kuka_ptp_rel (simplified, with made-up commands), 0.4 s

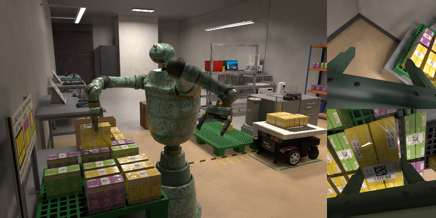R joints 101 14 -95 79 -119 104 44, 531 -45 430, 0 0 -100, -21 -98 0, 75. L joints 129 26 88 135 55 131 -18, 221 559 514, 74 16 -66, 21 -98 0, 110. Torso joints 323. Base. Camera 983 1283 838, -56 -80 -22, -82 58 0

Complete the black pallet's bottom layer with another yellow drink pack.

R: PTP_REL {A1 2.76, A2 17.39, A3 -0.43, A4 17.37, A5 0.44, A6 1.04, A7 -0.60}
R: GRIP(62.6)
